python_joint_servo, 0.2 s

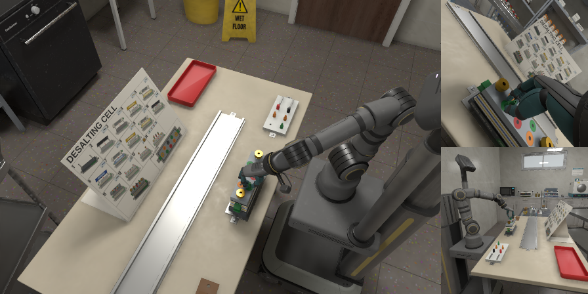R joints -37 -21 12 125 -27 48 52, 323 229 115, 3 0 -100, 98 17 3, 6, tips 13 29 104, 19 49 106, 5 48 105. Torso joints 386. Base. Camera 189 754 1033, 24 -54 -80, -92 -40 0
arm.servo_j([-0.642, -0.361, 0.210, 2.174, -0.464, 0.834, 0.914])
arm.gripper.move(0.006)
arm.move_thumb(0.013, 0.029, 0.104)
arm.move_index(0.019, 0.049, 0.106)
arm.move_middle(0.005, 0.048, 0.105)
torso.move(0.386)
base.move(0.000, 0.000, 0.000)

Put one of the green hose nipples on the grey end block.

arm.servo_j([-0.640, -0.359, 0.212, 2.179, -0.467, 0.827, 0.917])
arm.gripper.move(0.007)
arm.move_index(0.019, 0.050, 0.106)
arm.move_middle(0.005, 0.049, 0.105)
